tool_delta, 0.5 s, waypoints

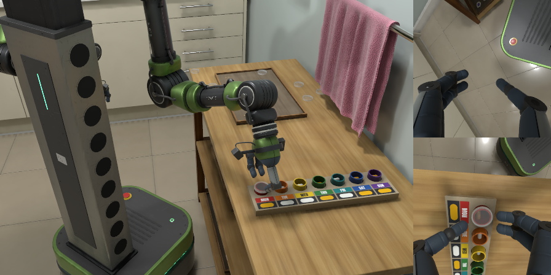R 126 675 793, -2 100 6, -32 -6 95, 44, tips 0 -31 130, 12 30 131, -12 30 131. L -459 795 1457, 15 94 31, -43 34 -84, 49, tips 0 34 146, 12 -33 147, -12 -33 147. Base. Camera 1482, -1 55 83, 100 3 0

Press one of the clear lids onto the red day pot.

R499539492505500500522t500488515i500513515m500514515 L500500500500500500501t500500500i500500500m500500500 B500500500
